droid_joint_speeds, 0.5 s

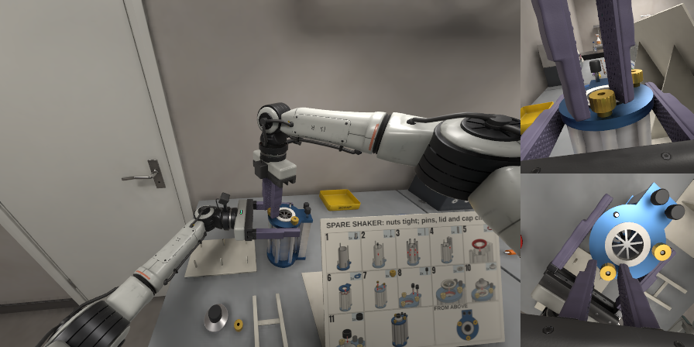R joints 107 8 -103 60 -70 90 -68, 558 -51 198, 0 0 -100, -89 -46 0, 29. L joints 47 7 -38 55 -60 66 -87, 555 -115 164, -3 -100 0, -100 3 0, 100. Torso joints 401. Base. Camera 161 -3 537, 87 -4 -48, -4 -100 0

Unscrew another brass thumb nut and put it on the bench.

[0.09, -0.04, -0.19, 0.00, 0.17, -0.09, 2.05, 0.77, 0.00, 0.00, 0.00, -0.01, 0.00, 0.00, -0.01, 0.29, 0.002, 0.000, 0.000, 0.000]
